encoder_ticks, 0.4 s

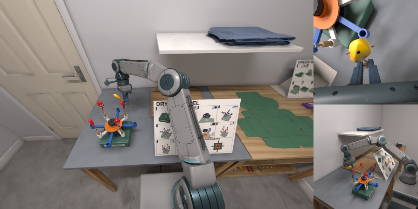R joints -7 48 45 66 -21 91 -76, 534 311 133, -29 -2 -96, 79 55 -25, 10. Torso joints 460. Base. Camera 6 146 616, 72 -4 -69, -5 -100 0
1963,2594,2564,2794,1814,3079,1183,10,460,0,0,2048

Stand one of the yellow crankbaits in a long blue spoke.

1974,2656,2672,2675,1893,3192,962,7,461,0,0,2048
